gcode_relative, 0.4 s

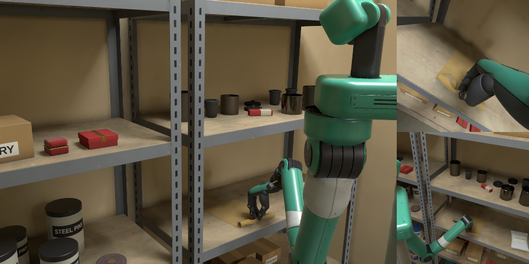R 238 -528 33, 0 0 -100, 74 -67 0, 0, tips 22 52 151, 29 71 154, 6 66 152. Camera 272 893 723, 15 -96 -24, -99 -15 1

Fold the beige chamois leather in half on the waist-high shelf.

G91 G1 X-4.0 Y3.8 Z-5.0
M100 (thumb) -0.9 -3.7 1.6
M100 (index) 0.0 1.9 0.4
M100 (middle) -0.1 1.1 0.5
